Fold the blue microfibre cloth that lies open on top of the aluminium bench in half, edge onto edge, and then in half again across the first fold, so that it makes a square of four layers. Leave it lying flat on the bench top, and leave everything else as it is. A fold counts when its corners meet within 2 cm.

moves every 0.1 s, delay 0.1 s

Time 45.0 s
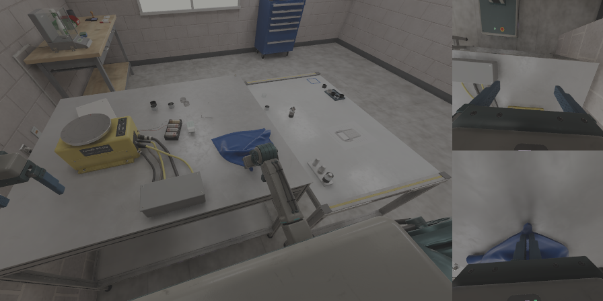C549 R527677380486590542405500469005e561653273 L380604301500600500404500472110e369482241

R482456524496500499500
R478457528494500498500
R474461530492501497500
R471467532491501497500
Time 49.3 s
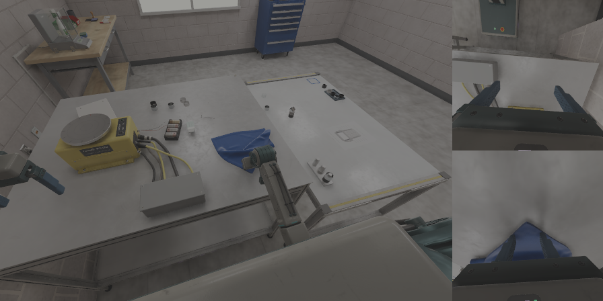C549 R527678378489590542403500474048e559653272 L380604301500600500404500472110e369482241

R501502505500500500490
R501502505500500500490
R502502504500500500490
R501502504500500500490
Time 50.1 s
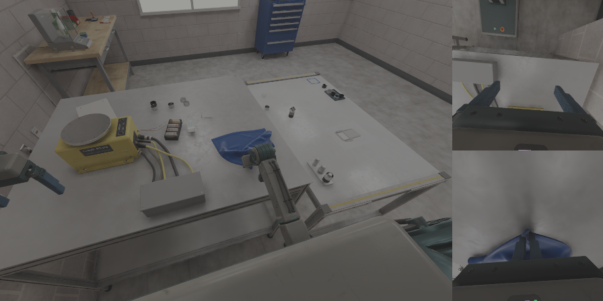C549 R527678381489590543403500474007e559653274 L380604301500600500404500472110e370482241

hold
hold
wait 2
R500491503
R497481506
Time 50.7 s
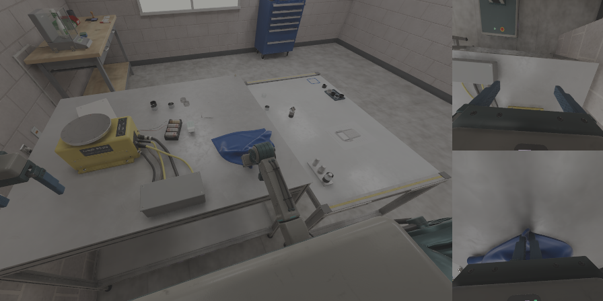C549 R527678382489590542403500474007e559653275 L380604301500600500404500472110e370482241

R494472510
R491468512499500499500
R487466516496499499500
R483467520493499498500
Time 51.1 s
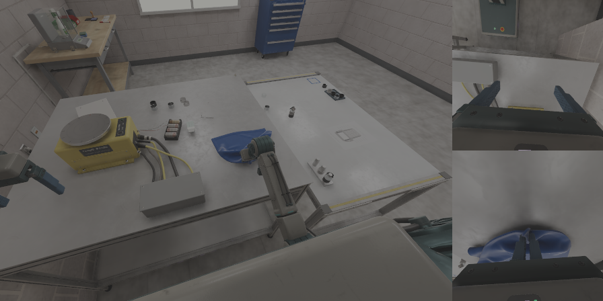C549 R525671384489590542403500474007e556651279 L380604301500600500404499472110e369481240

R479469523490499497500
R477471526489499497500
R474476527490499497500
R471481528491499498500
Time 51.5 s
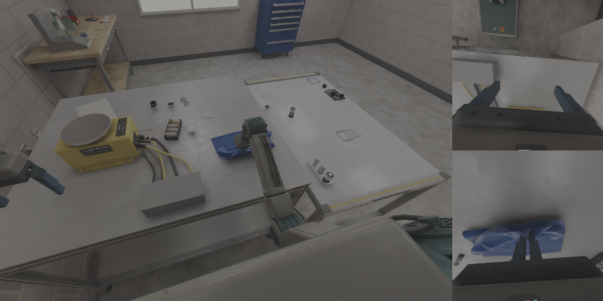C549 R518661392491594532404500473007e546646295 L380604301500600500404500472110e369481240

R468488527491499498495
R467493526492499498500
R469498524493499498500
R473500520495499498500
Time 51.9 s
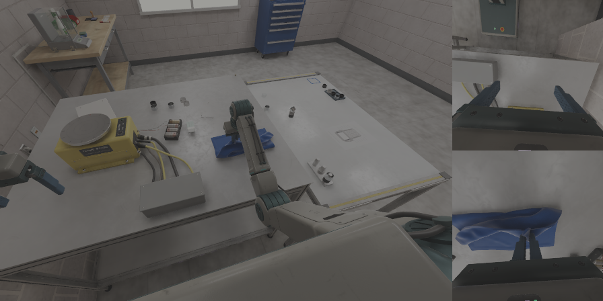C549 R507656402494597521404500472007e535636309 L380604300500600500404500472110e370481240

R483500513497499499500
hold
hold
hold
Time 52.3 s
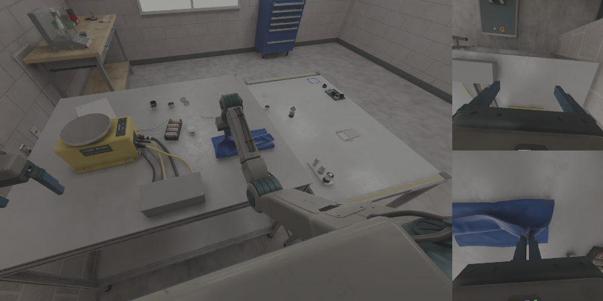C549 R500657407495599516404500471004e530629315 L380604300500600500404500472110e370481240

hold
hold
hold
hold
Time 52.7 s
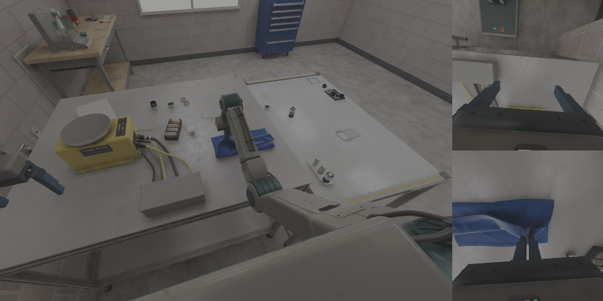C549 R500657407495598517404500471004e529629316 L380604300500600500404500472110e369482240

R493501505498502499500
R486503510496504499500
R482508515494503498500
R484514516493502498500
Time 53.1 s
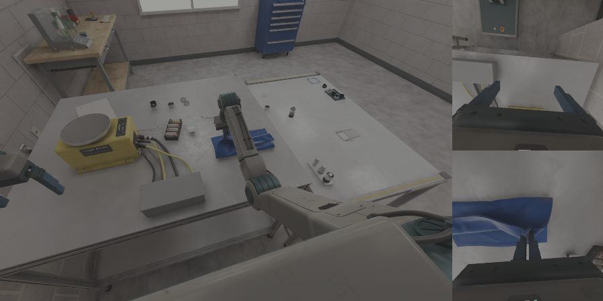C549 R498657409496599515404500473004e528627318 L380604300500600500404500472110e369482240

R487519514493501498500
R490523512493501499500
R491525509493502499500
R492525507492503499500
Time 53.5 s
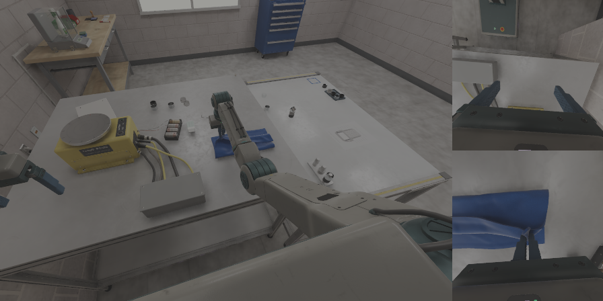C549 R493664414499600506403501475004e524617326 L380604300500600500404500472110e370481240

R493524504493503499500
R494522503493504499500
R497515500
hold
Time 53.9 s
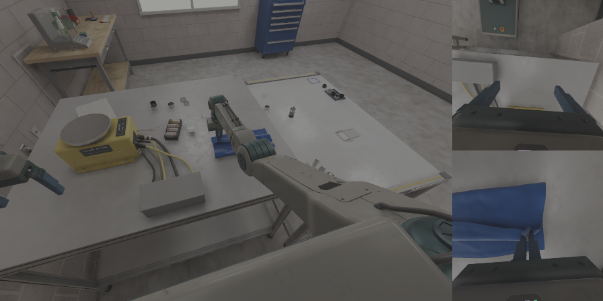C549 R489673417501600497402500478004e522603335 L380604300500600500404500472110e369481240

hold
R502498497500500500500
hold
hold
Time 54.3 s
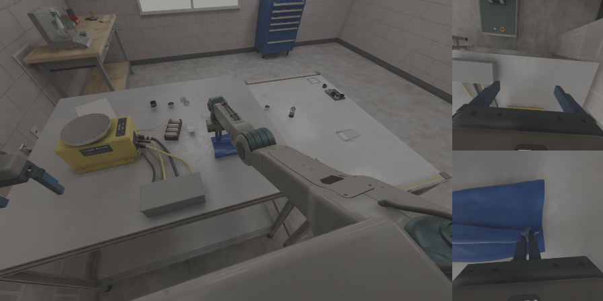C549 R489675417501600495402500480004e521598337 L380604300500600500404500472110e370481239

hold
R501498498500505500500
R502498498500510500500
R502497499500516500500
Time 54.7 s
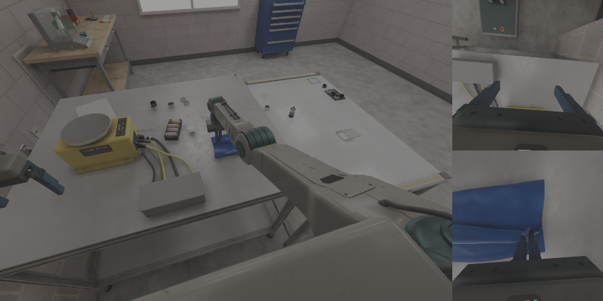C549 R489675417501600495402500481004e521597338 L380604300500600500404500472110e370482240

R502497499500519500500
R502496499500522500500
R502496498500523500500
R502497498500523500500
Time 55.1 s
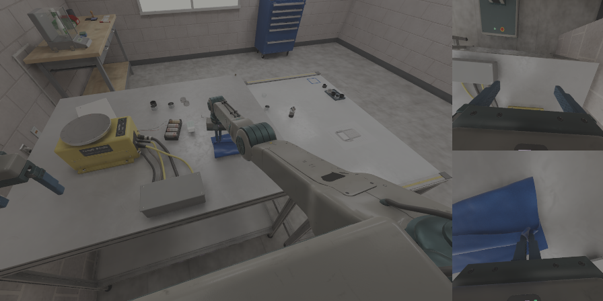C549 R489675417501600494400500498004e521594339 L380604300500600500404500472110e370482240

R502498498500523500500
R502497499501523501500
R503497499501523501500
R503498498500523500500
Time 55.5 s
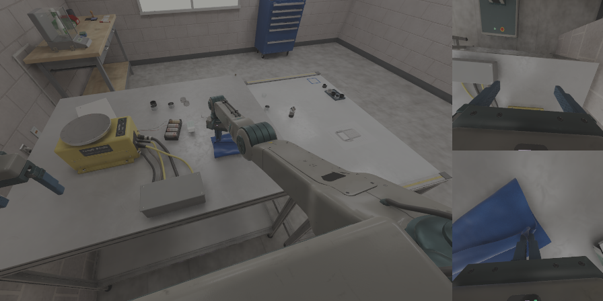C549 R489674418499600495404500529004e521595339 L380604300500600500404500472110e370481240

R502497499500523500500
R502497499500522500500
R502498499500522500500
R502498499500523501500
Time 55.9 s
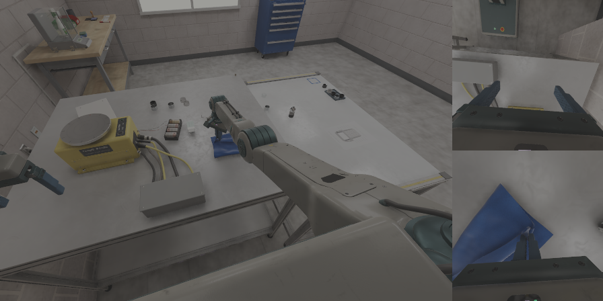C549 R489674418497600495415500553004e522597338 L380604300500600500404500472110e369482240

R501498499500523501500
R502499499500523501500
R502498499500523501500
R502498499500523501500
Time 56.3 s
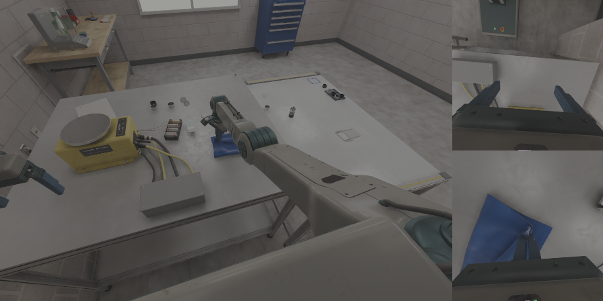C549 R489674419496600496433500574004e523598338 L380604300500600500404500472110e370482240

R501498499500523501500
R501498500500522501500
R501499499499522501500
R501499499499523501500
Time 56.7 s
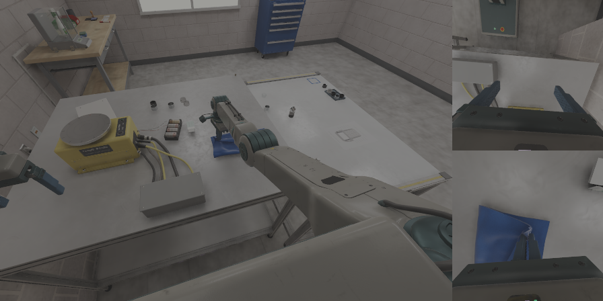C549 R489674419494600497455500589004e523599337 L380604300500600500404500472110e370482240

R501499499500523501500
R501499500500522501500
R501500499500521501500
R501499500500517501500
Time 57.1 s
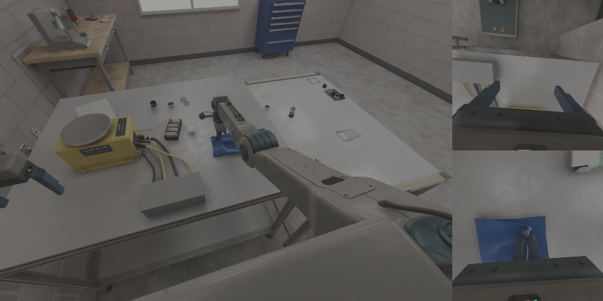C549 R488675420492600498481500598004e524600337 L380604300500600500404500472110e370482240

R502499499500512501500
R502498499500507501500
hold
hold
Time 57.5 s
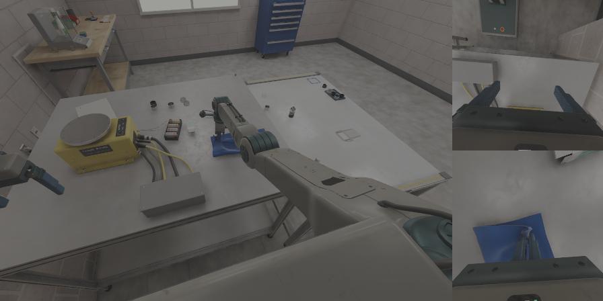C549 R488675420491600500496500600004e524601337 L380604300500600500404500472110e370482240

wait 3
R501498497
R502497496
hold
hold
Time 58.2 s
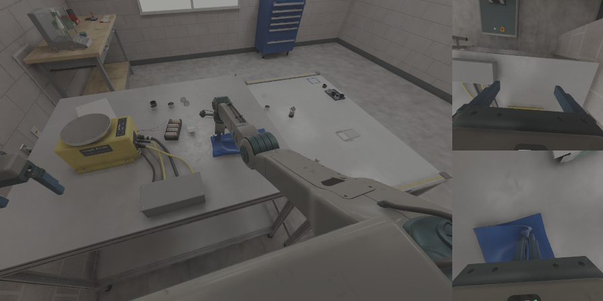C549 R488675420491600500498500600004e524602336 L380604300500600500404500472110e370482240

hold
hold
R497499497503500501500
R493499497506500501510
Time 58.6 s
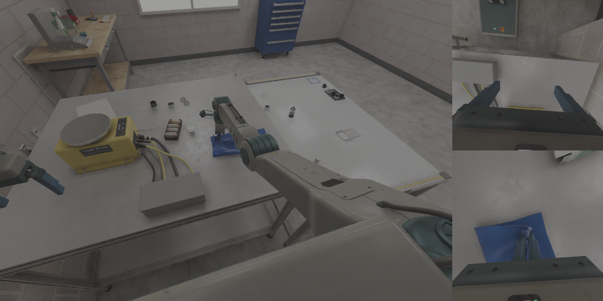C549 R489675420491600500498500600004e524603336 L380604300500600500404500472110e370482240

R493499498507500502505
R496498501508500502514
R499498504507500502500
R499498505506500502524
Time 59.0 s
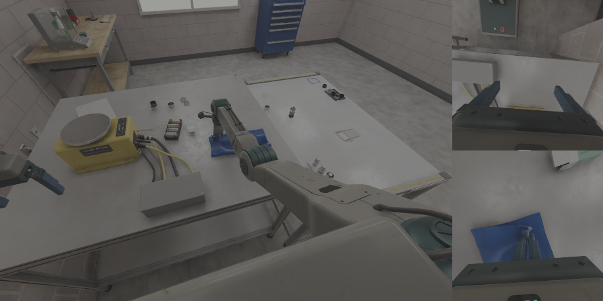C549 R486675420489599507497493600004e524610331 L380604300500600500404500472110e370482240

R500498506
R499499506503500501500
R498494508
R497490510
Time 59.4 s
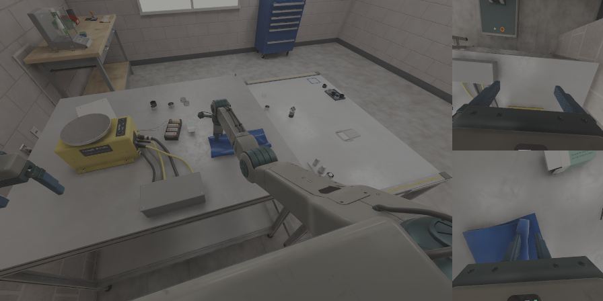C549 R485675422488598512498487599028e524611331 L380604300500600500404500472110e370481240

R498481511500500500500
R500475509499500500500
R506467505498501500500
R513462501497500499512
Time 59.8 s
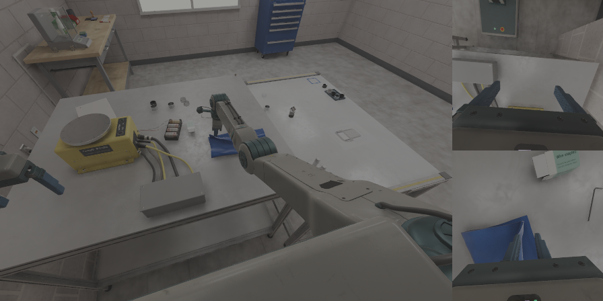C549 R484669426488598512498487599028e523605334 L380604300500600500404500472110e370482240

R527461498497496497500
R540465495497492495525
R551470492497489494500
R556472491497488494536
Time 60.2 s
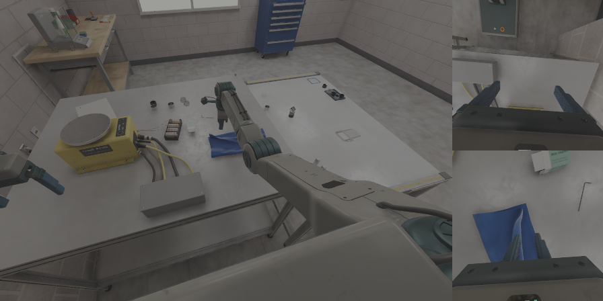C549 R492658426490599509494490599028e526605335 L381604300500600500404500472110e370481240

R557474491496487494500
R555476491496488494540
R547480492495490495530
R536484494495492496500
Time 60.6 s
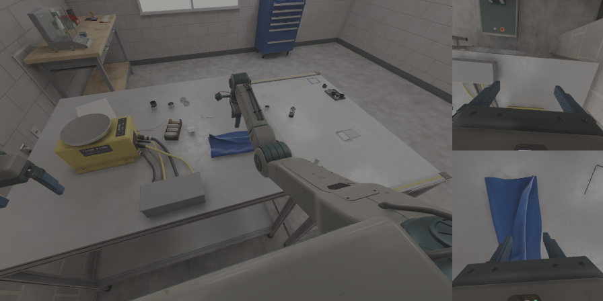C549 R510649424496600504479495598061e535610335 L380604300500600500404500472110e369482240

R522490496
hold
hold
hold
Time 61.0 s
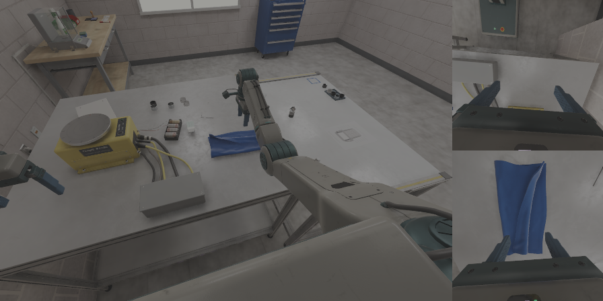C549 R519645422499600500472500596070e540610336 L380604300500600500404500472110e369481240

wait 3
R501499500
hold
R501499500
hold
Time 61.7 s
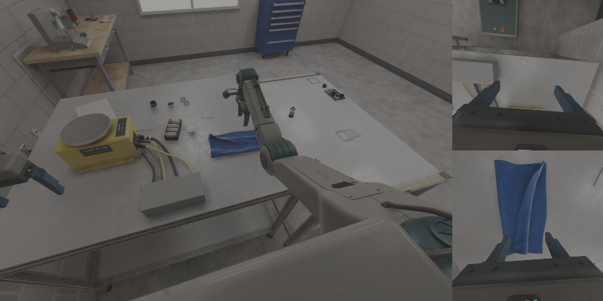C549 R519645423500600500472500596070e540609336 L380604300500600500404500472110e369482240

hold
R510507499501502500504
R519515499502505500508
R528524499502507501500
R533528500503508501508
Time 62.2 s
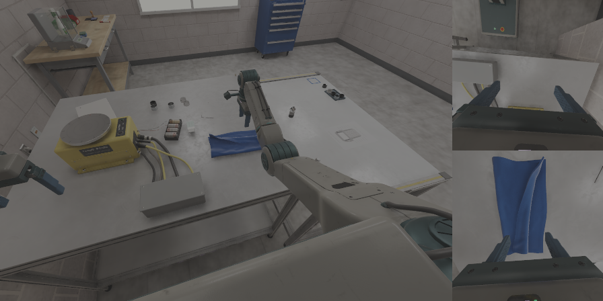C549 R522647423500600501474499597075e542611336 L380604300500600500404500472110e370482240

R536530500503508501500
R536531499503509501505
R535530499503509502500
R534530499503509502500
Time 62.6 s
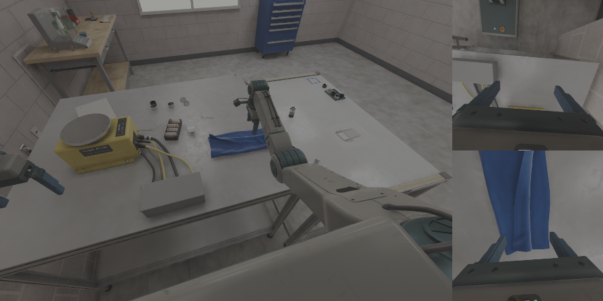C549 R533658423499600504484496599087e550616332 L380604300500600500404500472110e369482240

R530525500503507501500
R523520499503506501500
R514511499
R507505499501502500503
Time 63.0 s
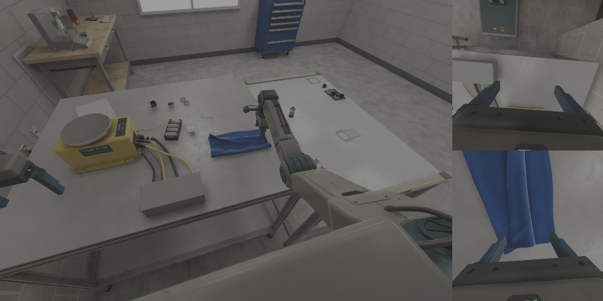C549 R543667423498600507493492599088e557620329 L380604300500600500404500472110e369482240

hold
R501499499500500500500
hold
hold
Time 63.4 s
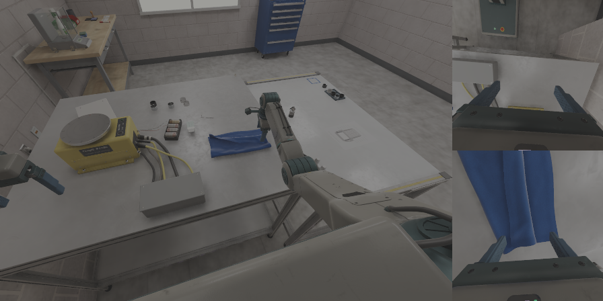C549 R544669423498600508495492600088e558621329 L380604300500600500404500472110e369482240

hold
hold
R494505499
R488511499
R486515499
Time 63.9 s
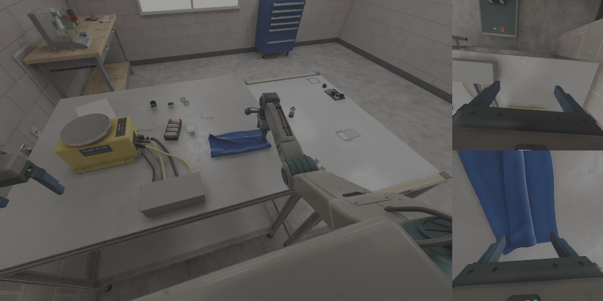C549 R543670423497600508494492600091e558621329 L380604300500600500404499472110e369482240

R489515500
R494513501
R498509504500499500500
R501505509
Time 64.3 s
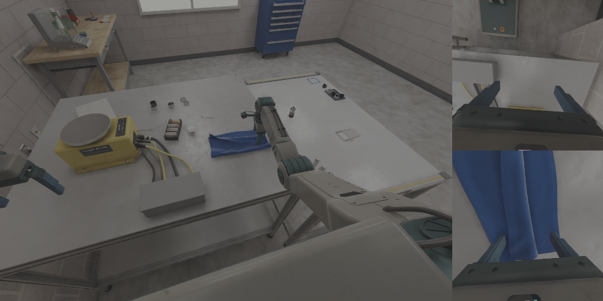C549 R540675424498600508494492600091e555620329 L380604300500600500404500472110e370481240

R502502513500498500500
R501500515501498500500
R501498515501498500500
R500498516503497500500
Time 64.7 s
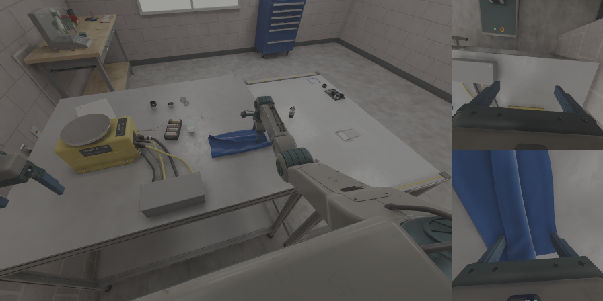C549 R540676428497600508492492599091e553615333 L380604300500600500404500472110e369482240

R500498517504497500500
R499498518506496501500
R499498519507496502500
R498499519508496502500
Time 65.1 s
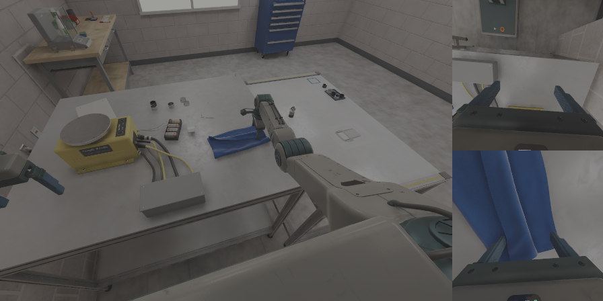C549 R540676435496599512488487598091e552609338 L380604300500600500404500472110e369482240

R499498518508496502500
R499499512506497501500
hold
hold
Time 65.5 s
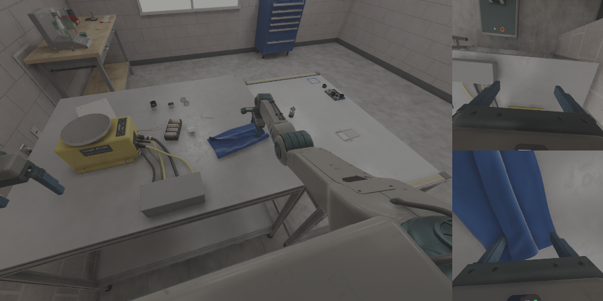C549 R539676441494598520484480597091e551604341 L380604300500600500404500472110e369482240

hold
hold
R502502489498503499500
R504503478495505498500
R504504470493506497500
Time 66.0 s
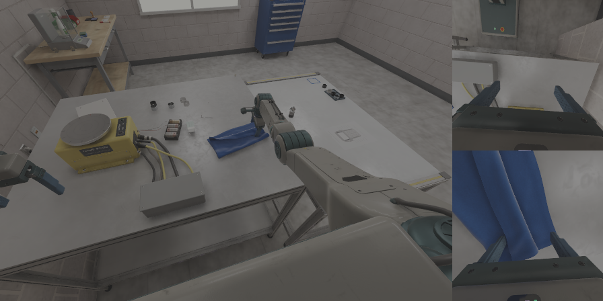C549 R539676441494598520484479597090e551604341 L380604300500600500404500472110e369482240

R504503467493506497500
R503502467495505498500
R502502468497504499500
R500500469498503500500
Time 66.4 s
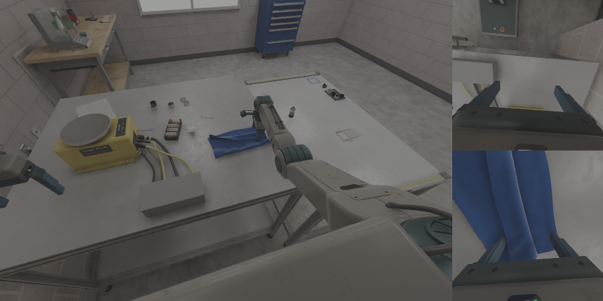C549 R540677431499599512491487599090e553614334 L380604300500600500404500472110e369482240

R500497471498503500500
R500488478
R501478486500501500483
R501477489502500500500
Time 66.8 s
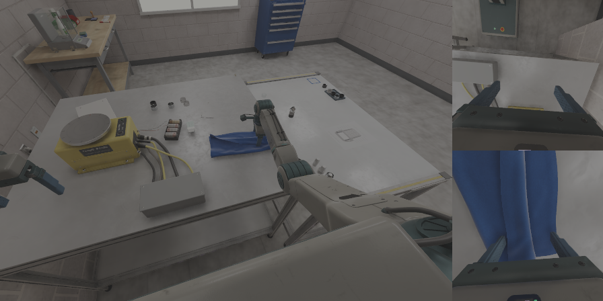C549 R540676422499599510494490599090e555624326 L380604300500600500404500472110e369482240

R502483487503500500464
R502491485504500501500
R502495484505500501460
R502498483505500501464
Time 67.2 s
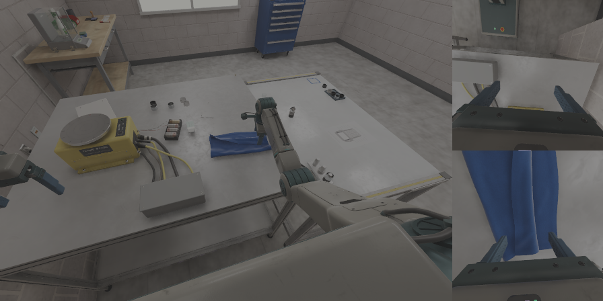C549 R540670418499599513494487599083e557628322 L380604300500600500404500472110e369481240

R502499483505500500467
R502499483505500500500
R501499483505500500482
R501499483505500500500
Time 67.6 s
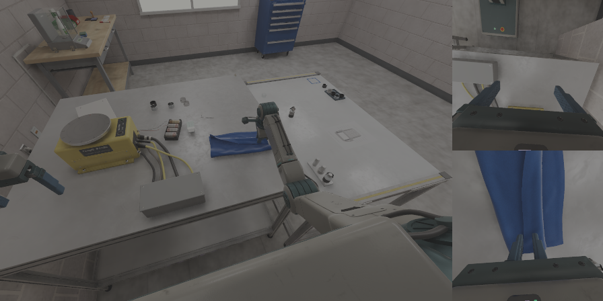C549 R541669413499598519494481598018e560634315 L380604300500600500404500472110e369482240

R502499484505500501500
R502499488
hold
hold
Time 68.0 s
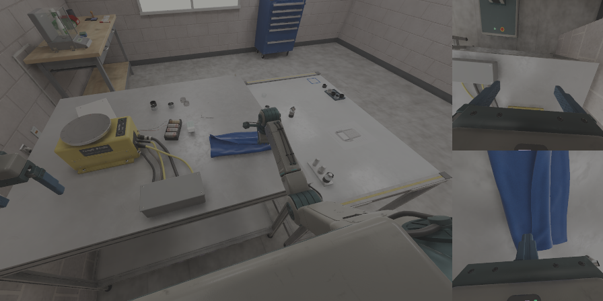C549 R541670407498597525494475597000e563639308 L380604300500600500404500472110e369482240

R500499499
hold
hold
hold
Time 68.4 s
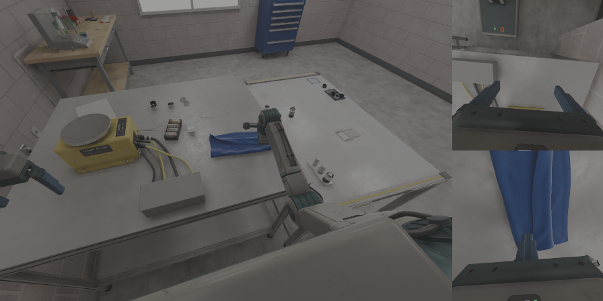C549 R541669407498597525494474597000e563639307 L380604300500600500404500472110e369481240

R503506502
R505514504
R505519504
R503518503
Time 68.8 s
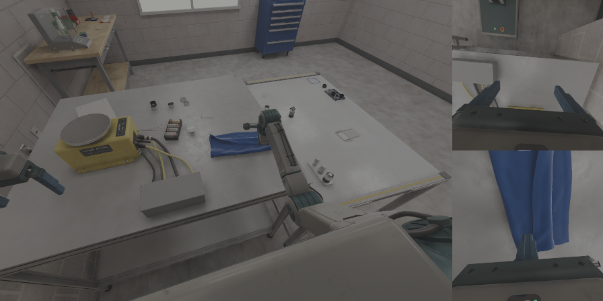C549 R542672408498597525495475597000e563639308 L380604300500600500404500472110e369482240

R501516501
R501514500500500500510
R500509501498500499500
R500504503496500499518
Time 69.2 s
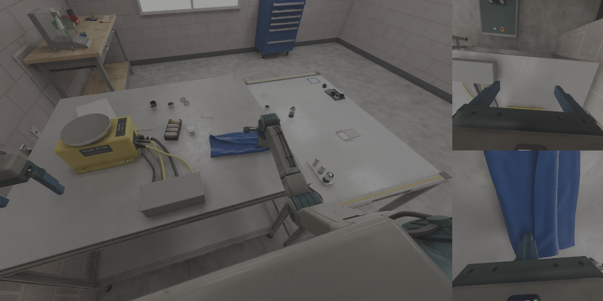C549 R542678409498597525495475597000e563639307 L380604300500600500404500472110e369482240

R500501504494500500500
R500501506494500500527
R501503506493500500500
R501503506494500500509
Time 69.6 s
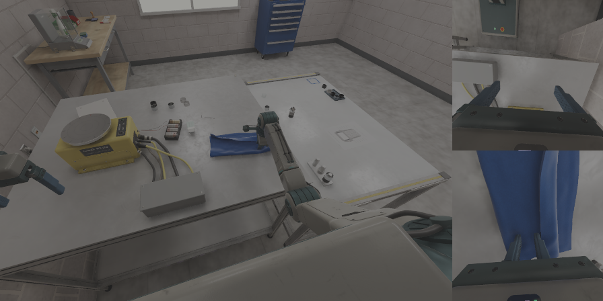C549 R542678411499598521494479598025e561636312 L380604301500600500404500472110e370482241

R501503506495500500500
R501503505496500500509
R501503506497500500500
R501503506497500500509
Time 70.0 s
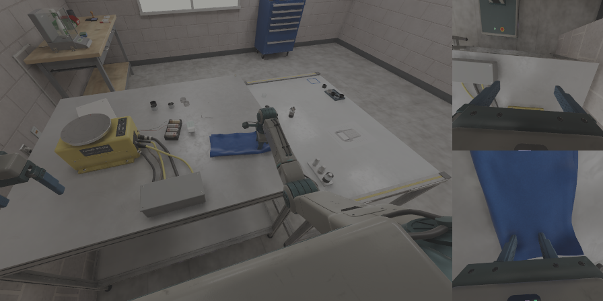C549 R542678413499599514494486599045e559633317 L380604301500600500404500472110e370482241

R501503507
R501503506498500500509
R501503506
R501503505
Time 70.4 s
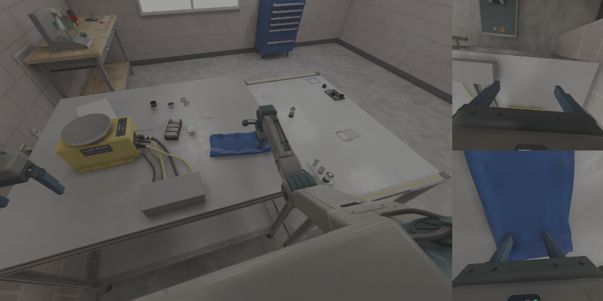C549 R542678415499599510494490599063e558630321 L380604301500600500404500472110e370482241

R501503505500500500500
hold
R501502501
hold
